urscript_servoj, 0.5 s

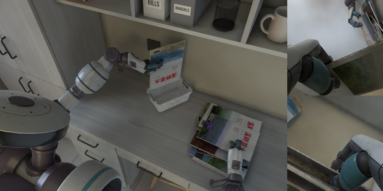R joints 14 47 8 98 14 17 33, 703 -519 66, 88 15 -46, 45 9 89, 0, tips 22 44 152, 30 65 154, 6 65 153. L joints 75 23 -28 89 106 -55 -132, 868 -25 301, 75 -65 -14, 63 76 -14, 0, tips 19 -47 152, 30 -64 154, 5 -68 155. Torso joints 399. Camera -11 -457 1141, 56 35 -75, 48 -88 -5
servoj([0.2415, 0.8131, 0.1378, 1.7141, 0.2403, 0.3049, 0.5809]) # right
rq_move(255) # right
set_thumb([0.022, 0.044, 0.152]) # right
set_index([0.030, 0.065, 0.154]) # right
set_middle([0.006, 0.065, 0.153]) # right
servoj([1.3045, 0.3946, -0.4910, 1.5455, 1.8537, -0.9680, -2.3048]) # left
rq_move(255) # left
set_thumb([0.019, -0.047, 0.152]) # left
set_index([0.030, -0.064, 0.154]) # left
set_middle([0.005, -0.068, 0.155]) # left
set_torso([0.399])

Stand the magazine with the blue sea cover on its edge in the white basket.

servoj([0.2368, 0.8238, 0.1344, 1.7201, 0.2420, 0.2824, 0.5854]) # right
set_thumb([0.024, 0.066, 0.144]) # right
set_index([0.029, 0.045, 0.145]) # right
set_middle([0.007, 0.059, 0.151]) # right
servoj([1.2040, 0.3503, -0.4288, 1.4625, 1.9407, -0.9823, -2.4864]) # left
set_thumb([0.023, -0.071, 0.143]) # left
set_index([0.029, -0.048, 0.147]) # left
set_middle([0.006, -0.059, 0.150]) # left
set_torso([0.400])
